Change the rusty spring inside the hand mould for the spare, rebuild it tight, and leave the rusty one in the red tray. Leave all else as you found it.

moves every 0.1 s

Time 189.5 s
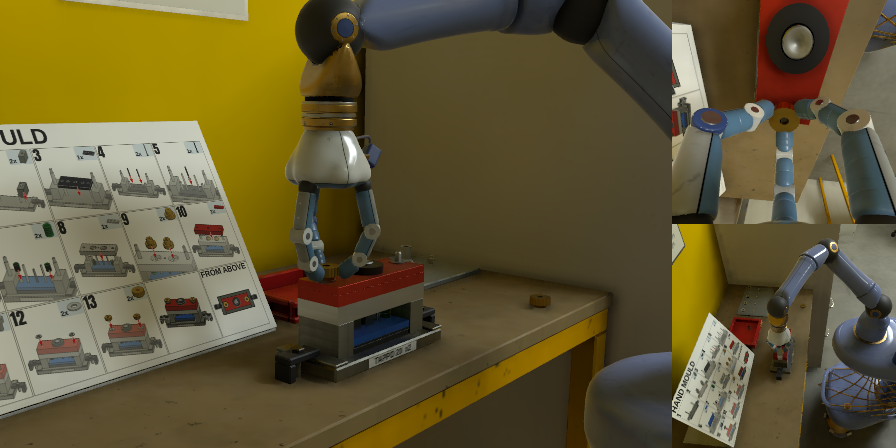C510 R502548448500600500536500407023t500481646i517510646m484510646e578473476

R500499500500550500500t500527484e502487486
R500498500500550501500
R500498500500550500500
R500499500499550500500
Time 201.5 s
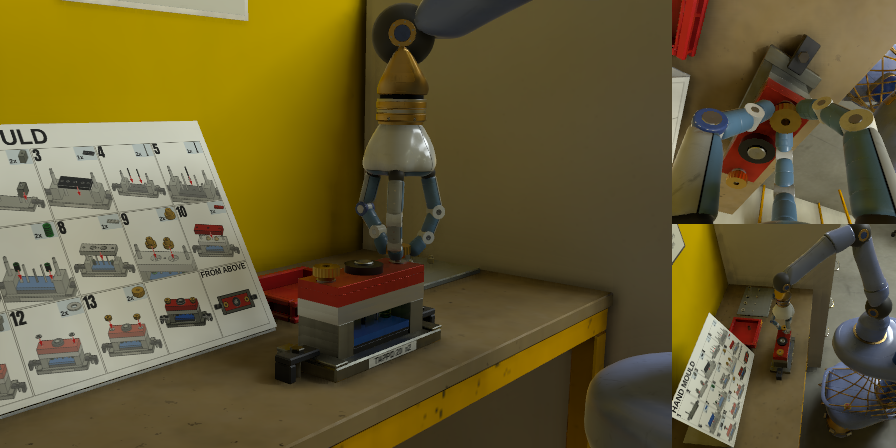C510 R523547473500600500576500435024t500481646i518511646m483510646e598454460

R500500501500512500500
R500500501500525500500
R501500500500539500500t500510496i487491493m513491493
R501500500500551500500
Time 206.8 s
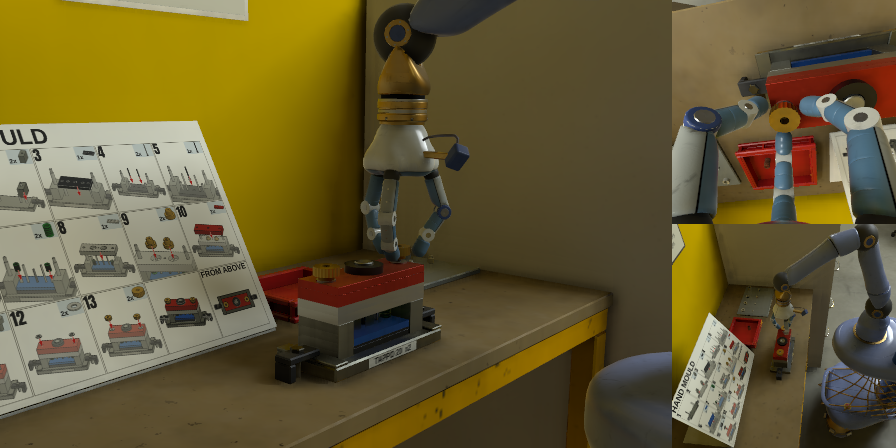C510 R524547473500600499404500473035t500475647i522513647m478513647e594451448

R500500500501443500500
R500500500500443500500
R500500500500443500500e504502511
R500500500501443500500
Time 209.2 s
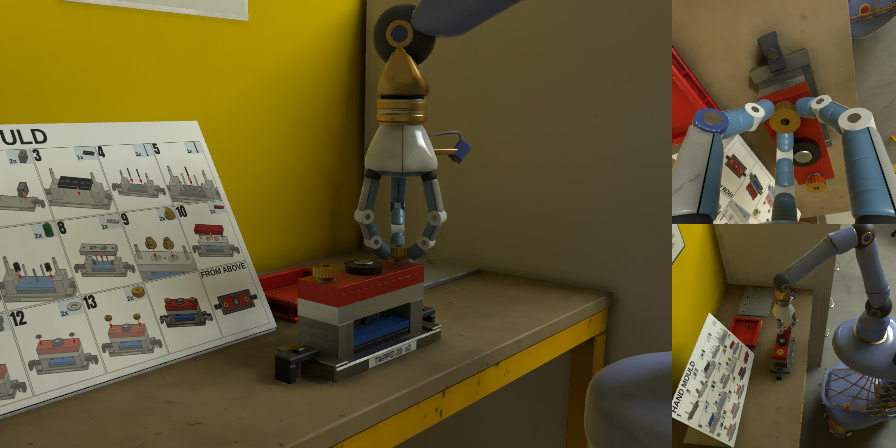C510 R524547473500600500485500401024t500481646i519509646m483511646e596452453

R500499500500554500500
R500499500500554500500
R500499500500555500500
R500499500500555500500
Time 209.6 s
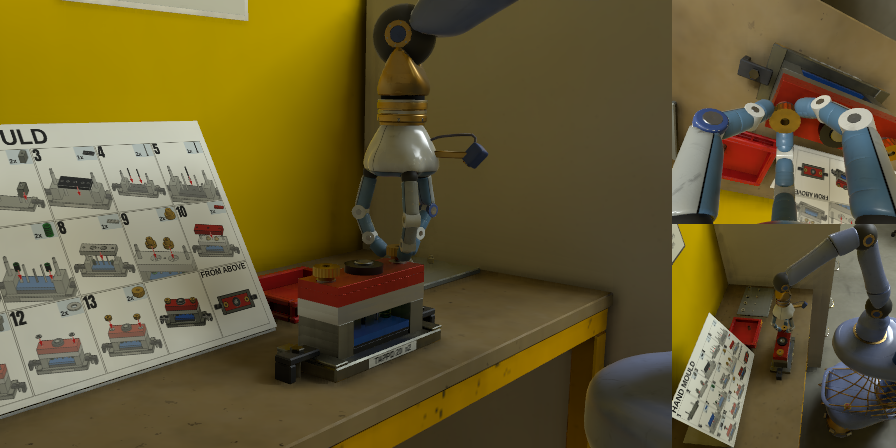C510 R524547473501600500417501445024t500481646i518510646m483511646e595451449

R499499500500555501500
R499499500500555501500
R500499500499555500500
R500500501499554500500
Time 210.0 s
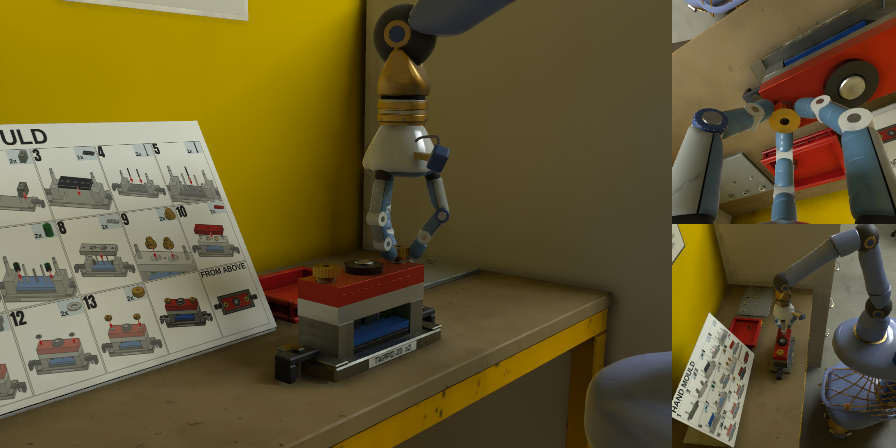C510 R524547473501600499403501525024t500481646i518509646m483511646e594451447

R499500501500554500500
R499499500500555500500i485496493m512490493
R500499500500555501500
R500499501500555501500
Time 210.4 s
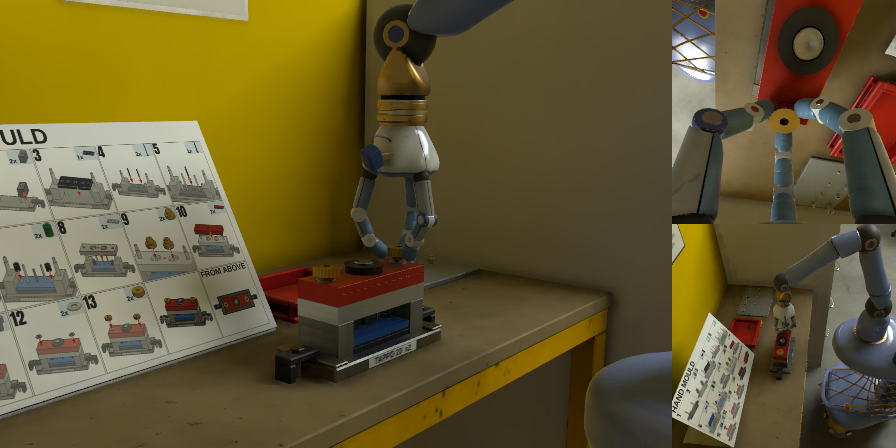C510 R524547472500600500454500589024t500481646i518510646m482510646e593451444

R500499501500554500500
R500499501500555500500
R500499501500555500500
R501499501500555500500
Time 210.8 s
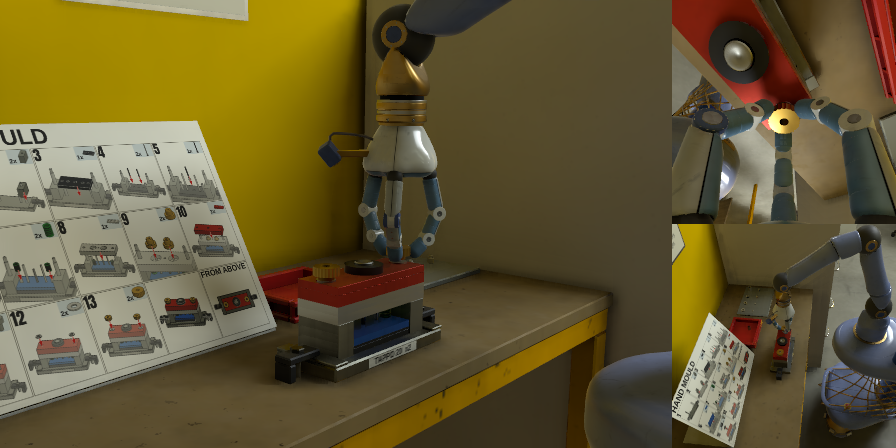C510 R524547473501600500535500594024t500480646i517510646m482510646e591451443

R501499501500555500500
R501499501500554501500
R501499500500554501500
R501499500500555500500
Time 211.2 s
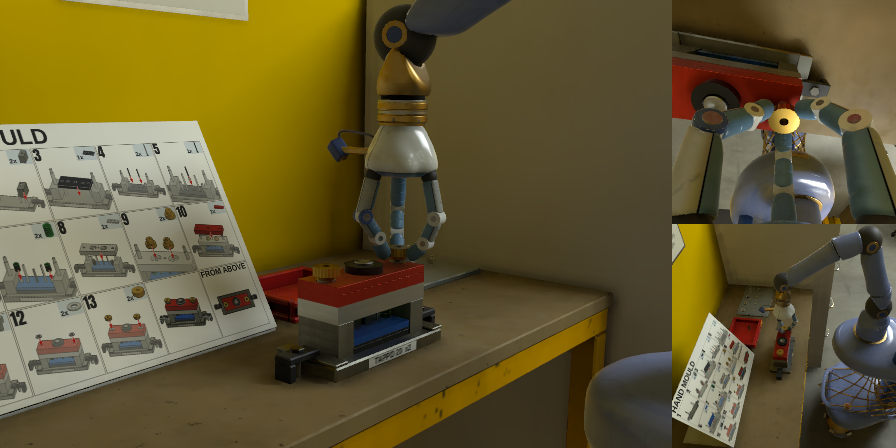C510 R524547473500600500593500537024t500480646i517510646m482510646e591450441

R501499500500555500500
R501499500500551500500
R501499500500531500500
R500499500500510500500
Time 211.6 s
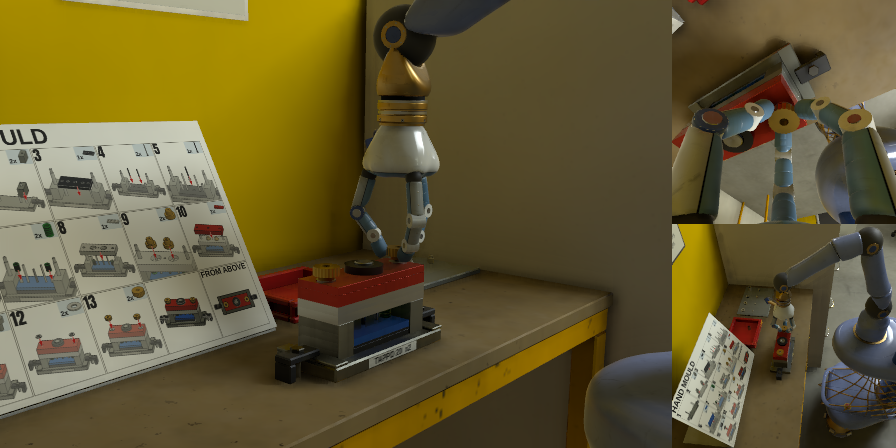C510 R524547473500600500598500479024t500480646i517510646m482510647e590450439

Rt500510496i489496495m511492494
Rt500508497i491497496m509493495
R501499500500500500500
Ri491496496
R500499500500499500500t500504498i496498498m505497498
R500499500500496500500t500501500i499500500m500501500
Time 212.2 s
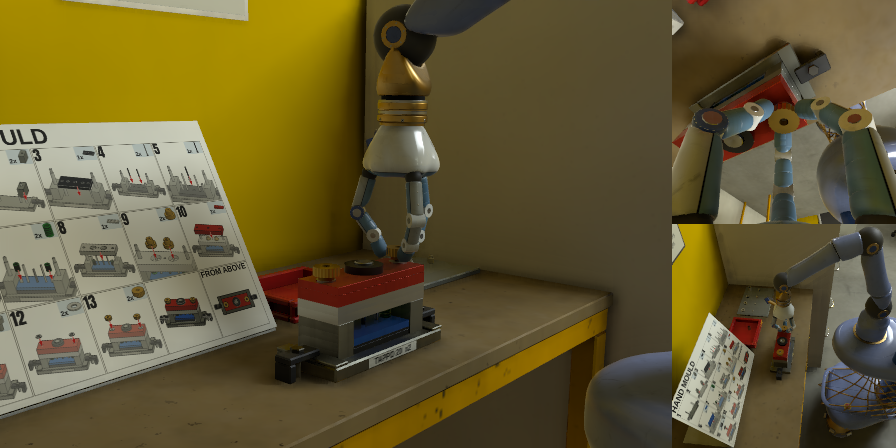C510 R524547473500600500598500479025t500480647i518510646m481510647e590451439

R500499500500482500500t500499500i501501500m499500500
R500500499500461500500t500499500i501501500m499501500e503500506
R500500499500447500500t500498500i502501500m499501500
R501500500501443500500t500497500i502501500m498502500
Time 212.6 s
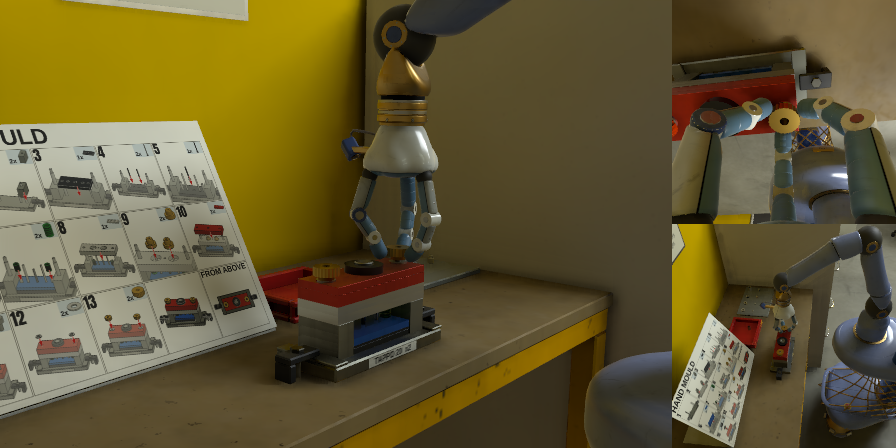C510 R524547473500600499595500530029t500478647i519512646m480511647e591451441

R500500500501442500500
R500499500500442500500t500497500
R500500500500443499500i501500500
R500500500500442500500i501500500m500501500
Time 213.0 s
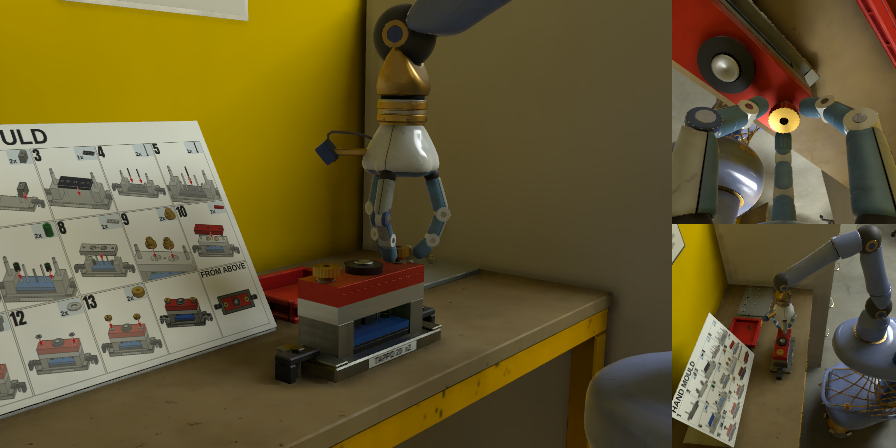C510 R524547473500600500537500593034t500474647i521513646m478512647e592451443

R500500500500442500500i501500500
R500500500500443500500
R500500500500443500500i501500500
R500499501501442500500
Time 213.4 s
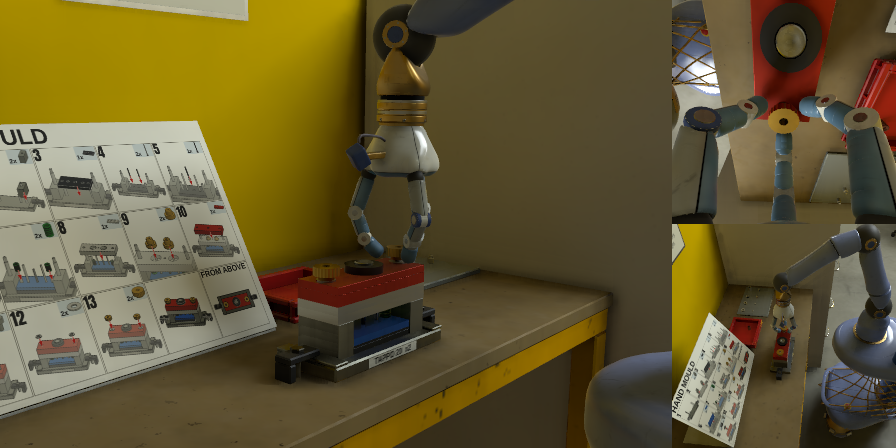C510 R524547473500600499452501588035t500474647i522513646m478513647e593451445

R500500500501442500500
R500500500500442499500
R501500501500443499500
R500500500500443500500
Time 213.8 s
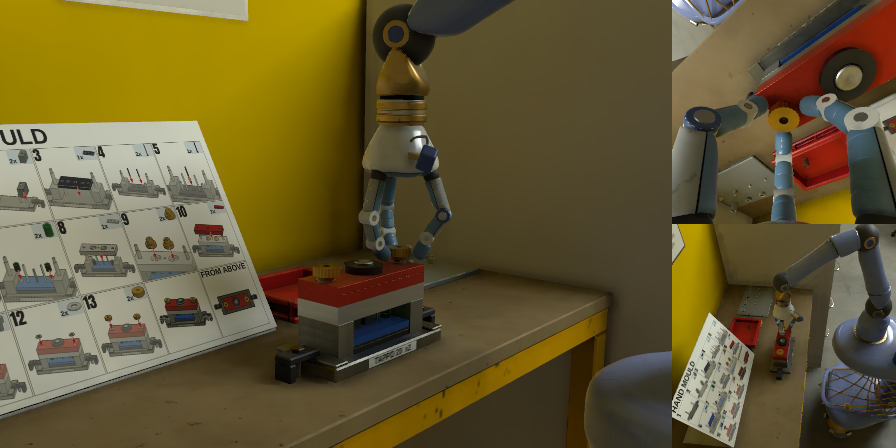C510 R524547473500600500402501518036t500474647i522513647m478513647e593451447

R500500500500442500500e504502509
R500500500500443500500
R500499500500443500500
R500499500501443500500
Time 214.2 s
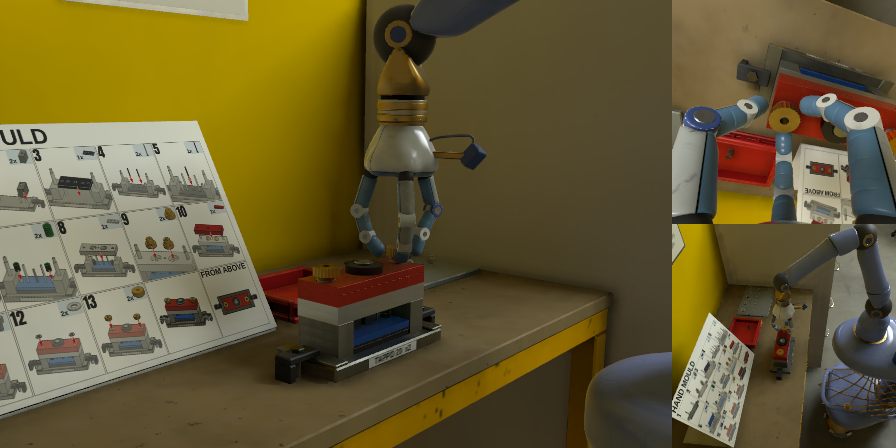C510 R524547473500600499424500435036t500474647i522513647m478513647e595452450

R500500500501442500500
R500500500500442500500
R500500500500443500500
R500500500501442500500
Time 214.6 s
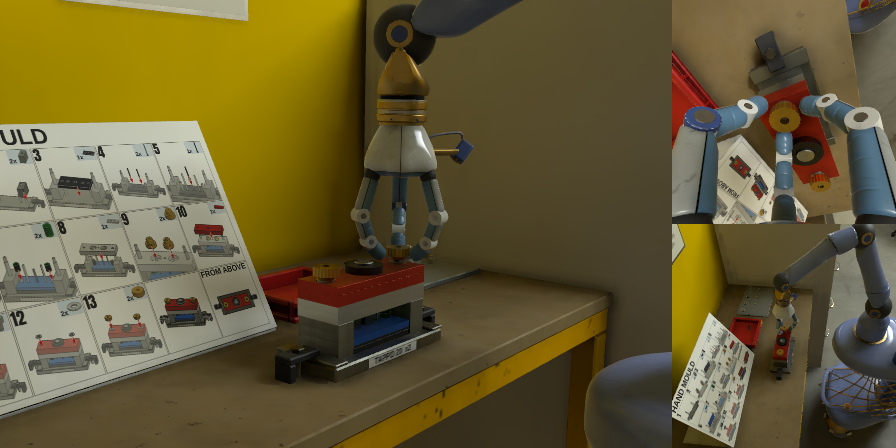C510 R524547473500600499502499400036t500474647i522513647m478513647e596452453

R500500500501442500500
R501500500500443500500e505504515
R501500500500456500500
R500500501500480500500
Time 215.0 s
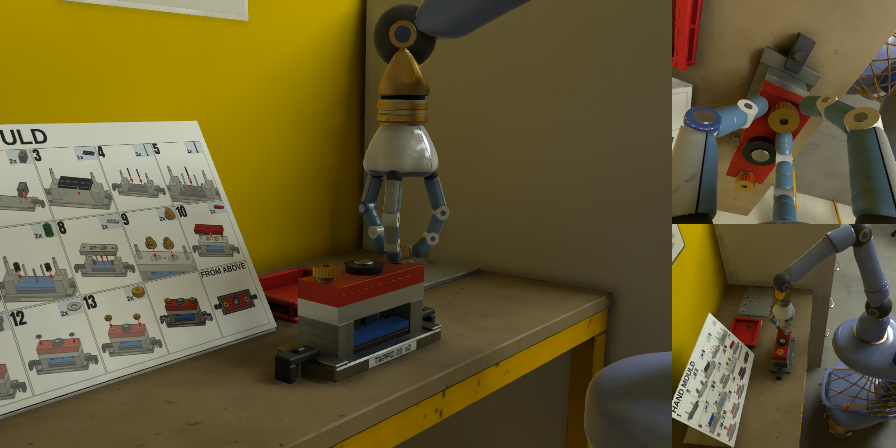C510 R524547473500600499573500432036t500474647i522513647m478513647e598454458

R499500500500495500500
R500500500
hold
R500500500500501500500t500506499i496498500m505497499
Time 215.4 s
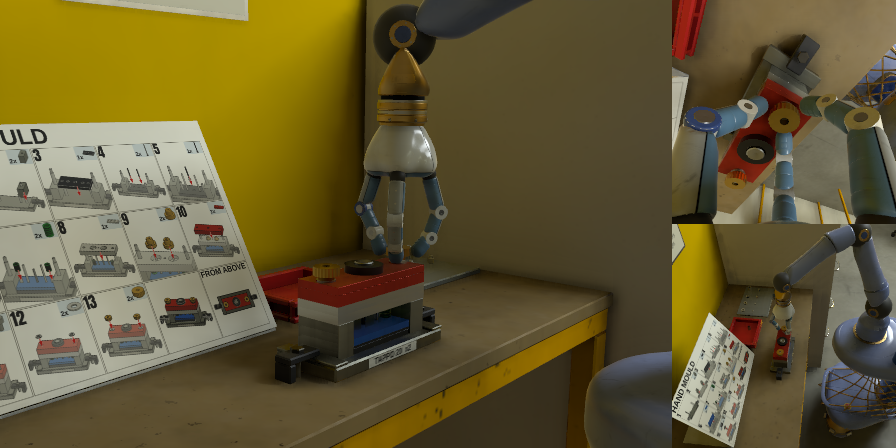C510 R524547473500600499576500435035t500474647i522513647m478513647e598454459

R500500500500503500500
R500500500500506500500t500506500i496498500m505497500
R500499500500508500500t500505500i496498500m501499500
R500499500500514500500t500501500i499500500
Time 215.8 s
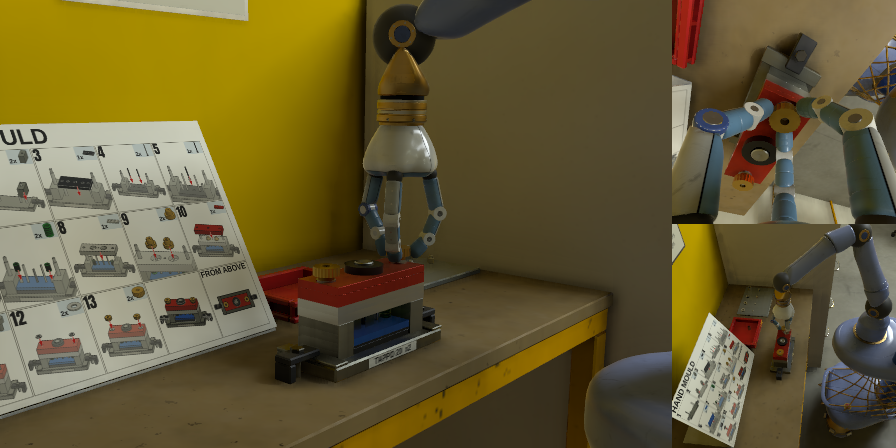C510 R524547473500600499569499427027t500480647i519511647m481511647e598454458

R500500500500523500500t500504498i494497497m506496497
R501500500500535500500t500508496i489494494m512493494
R501500500500546500500i490495495m510493495
R500500500500552500500t500508496i489495495m511493495
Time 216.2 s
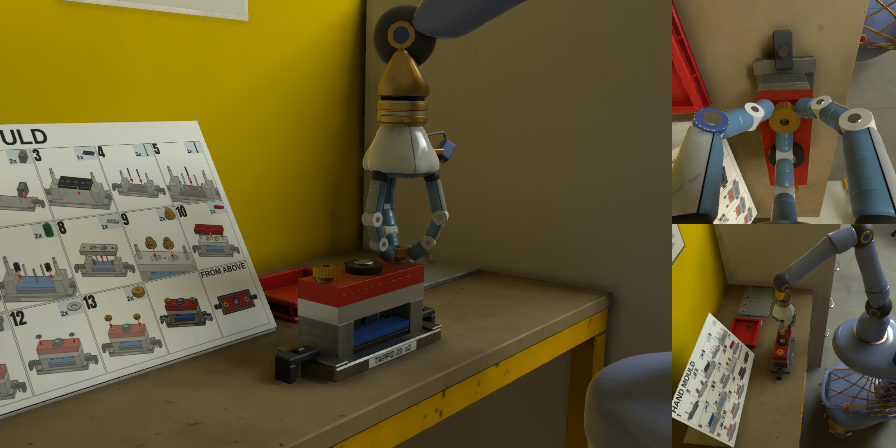C510 R524547473500600500517500401025t500481646i518510646m482511646e597453455

R500499500500554500500t500509496i488494495m512492494
R500499500499555500500t500510495i486494493m513492493
R500499500499555500500
R500499500500555500500i486494494
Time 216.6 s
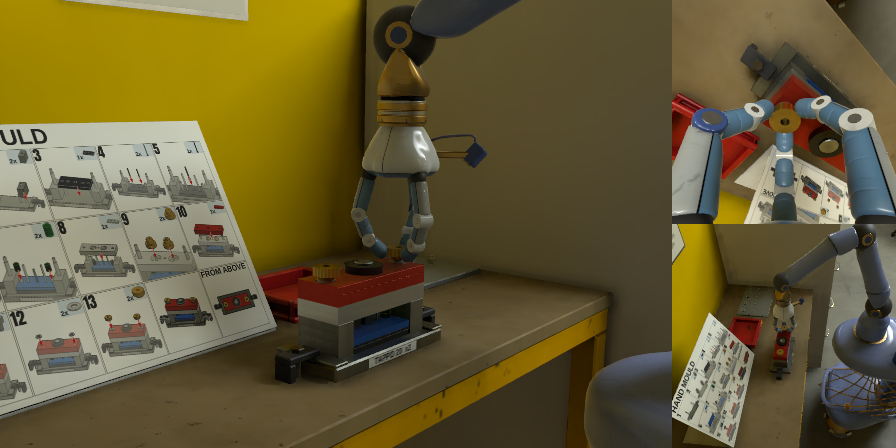C510 R524547473500600499437500422024t500481646i518510646m483510646e595452451

R500499499500554500500
R500499500500554500500
R500499500500555500500
R500499500500555500500
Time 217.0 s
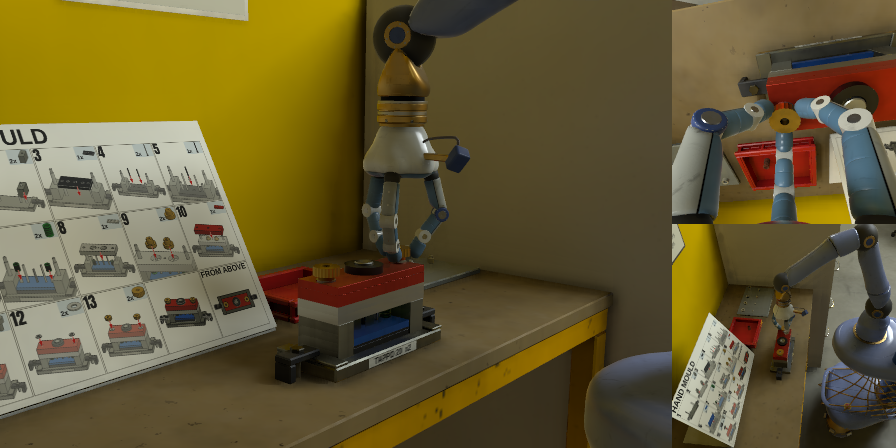C510 R524548473501600500400501494024t500481646i518510646m483510646e594451448

R499499500500555501500
R499499500500554501500
R500499500499555500500
R500499500499555500500
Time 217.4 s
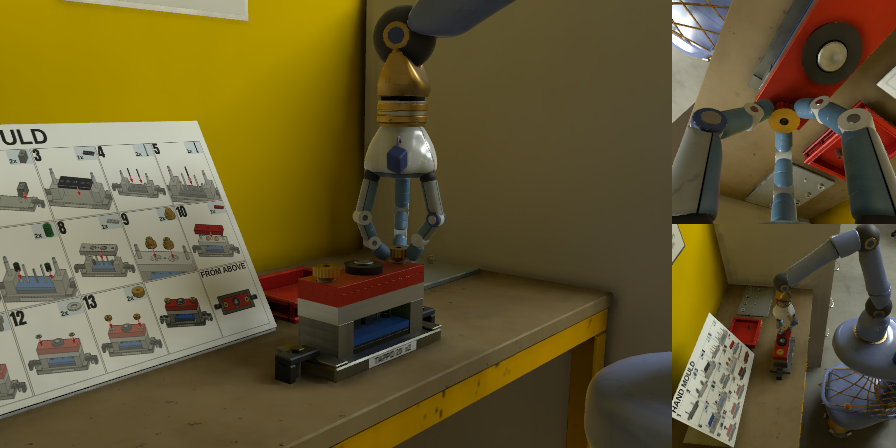C510 R524548473500600499429501570024t500480646i518510646m483510646e593451445

R500499500500555500500
R500499500500554500500
R500499500500554500500
R500499500500555500500
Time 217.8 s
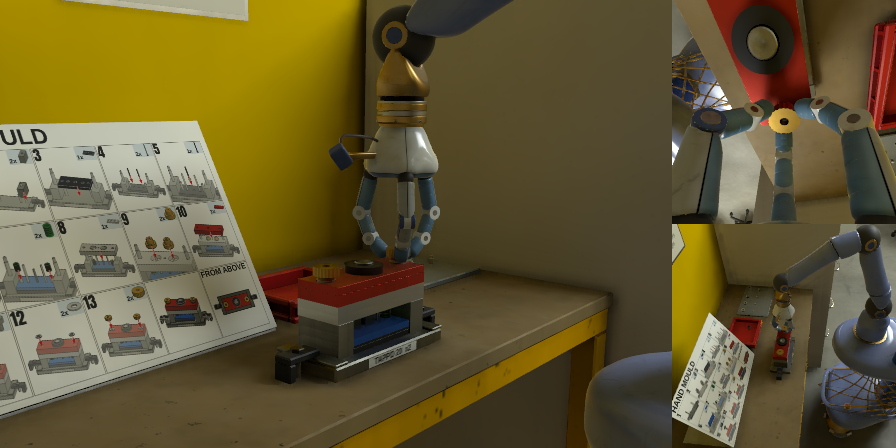C510 R524548472501600500504500600024t500480646i518510646m483510646e592451443

R500499500500555501500
R500499500500554501500m512492494
R500499500500555500500
R500499501500555500500
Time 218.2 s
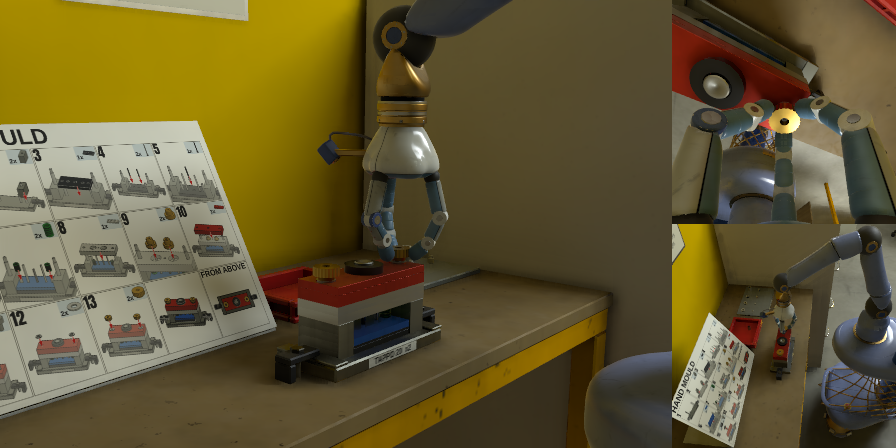C510 R524548473500600500577500563024t500480646i517510646m482510646e591451441

R500499500500555500500
R500499500500554500500
R500499500500554500500
R501499500500542500500
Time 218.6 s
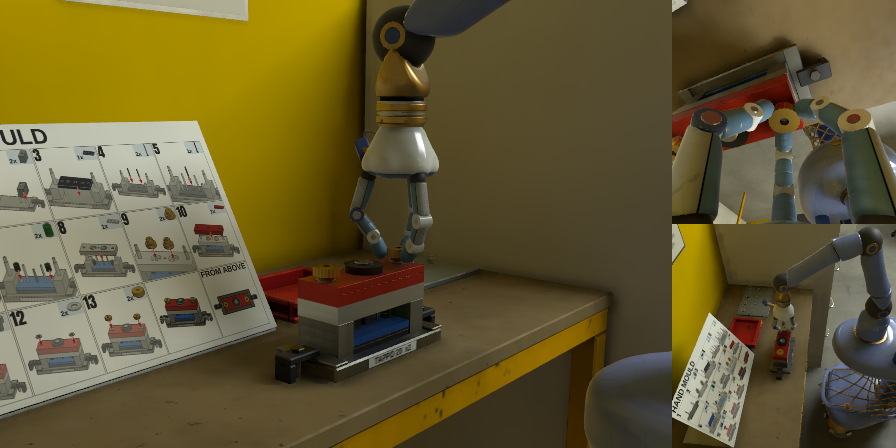C510 R524548473501600500599499488024t500480646i517510646m482510646e590451440

R501499500500520500500
hold
Rt500507497i491497496m509494496
hold
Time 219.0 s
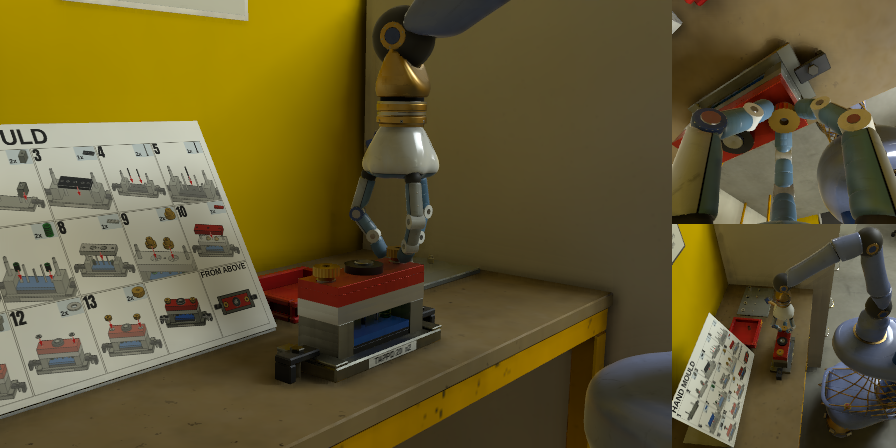C510 R524548473501600500598499478024t500480646i517510646m482510646e590451439

R500499500500498500500t500504499i495498498m505497498
R500499500500496500500t500501500i500499500m501500500
R500499500500482500500t500499500i501500500m499501500
R500500500500461500500t500499500i501501500
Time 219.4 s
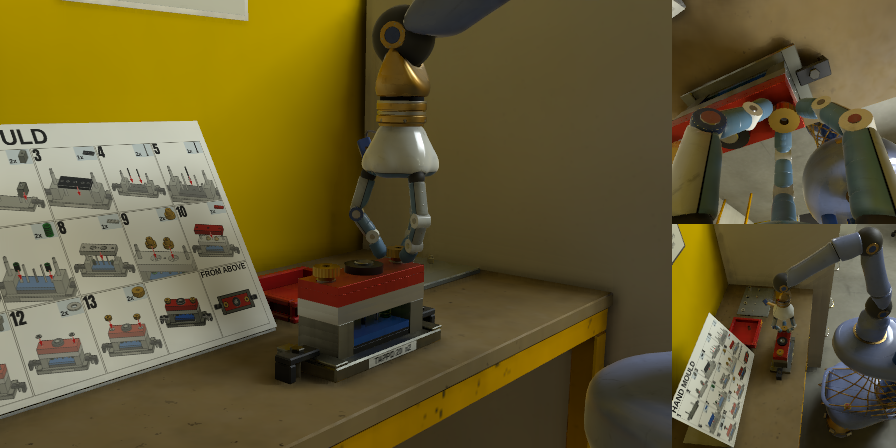C510 R524547473501600500600499499028t500479647i519511647m480510647e590451440

R500500500500447500500t500498499i502501499m499501499
R500500500500442500500t500497499m498502499
R500500500500442500500i502501500
R501500500500443500500t500498500i502501500e504500507
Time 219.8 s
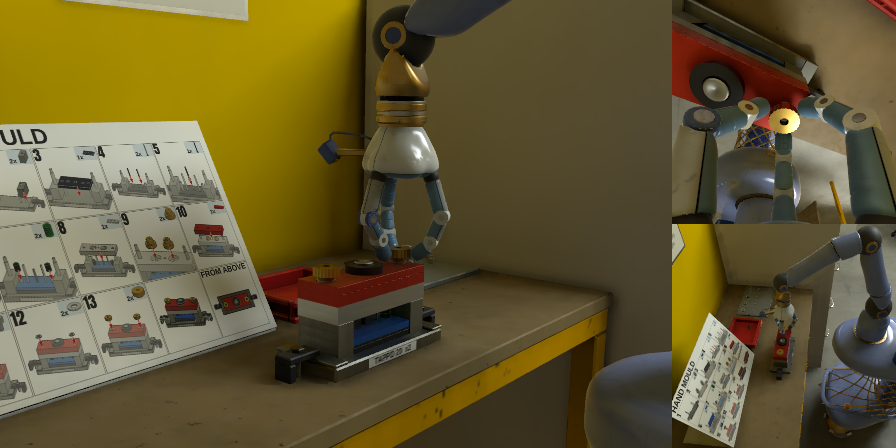C510 R524548473500600500565500576033t500476646i521512646m479512646e591451441

R501500500500443500500m499501501
R500499500500442500500t500499501
R499500500500442500500
R500500500500442500500
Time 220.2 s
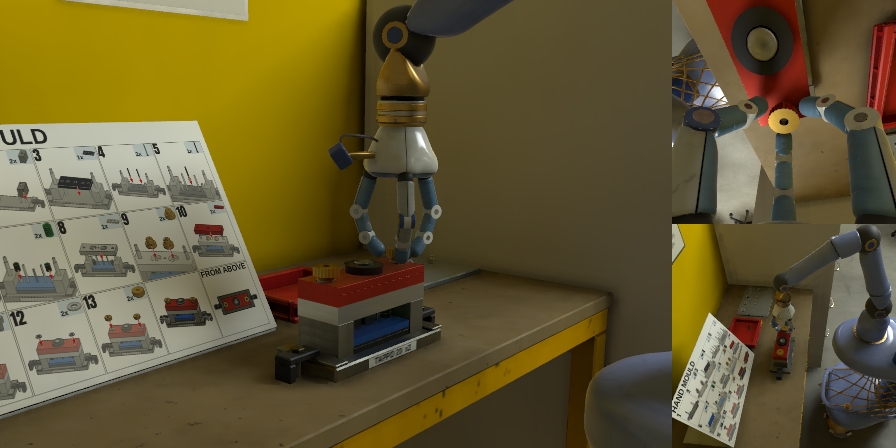C510 R524548473500600500482500598035t500475647i522513646m478513647e592451444

R501500500500443500500i501500501
R500500500500443500500
R500500501501442500500
R500500501501442500500
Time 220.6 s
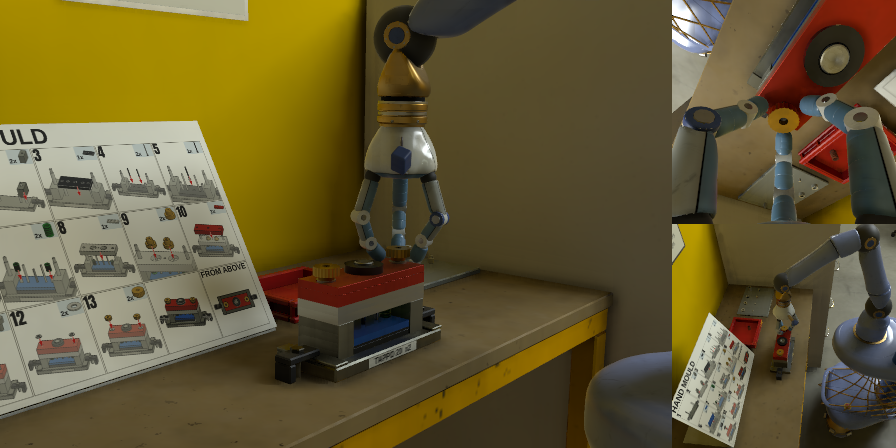C510 R524548473500600500413500549036t500474647i523513647m478513647e593451445

R500499500500443499500
R500500500500443499500
R500500500500443500500
R500500500500443500500
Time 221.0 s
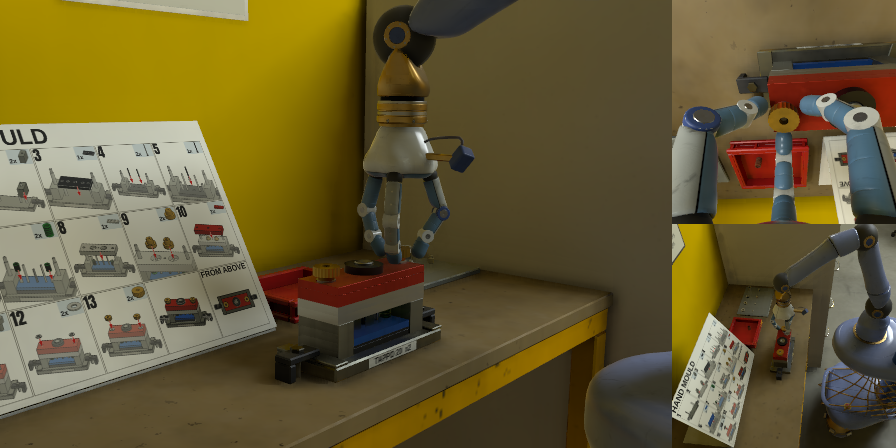C510 R524548473500600500407500464036t500474647i523513647m478513647e594451448

R500500500500442500500e504502510
R500500500501442500500
R501499500501443500500
R500500500500443500500
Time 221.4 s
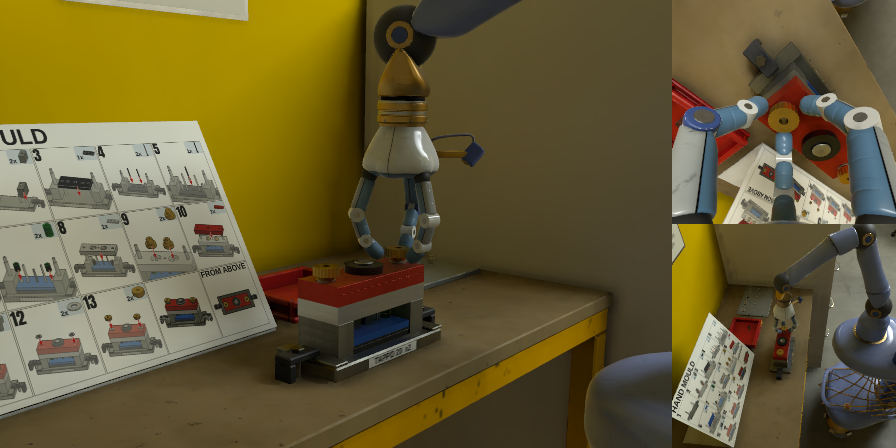C510 R524547473500600500469500405036t500474647i523513647m478513647e596452451

R500500501500443500500
R500500501501443500500
R500500499501443500500
R500500500500442500500
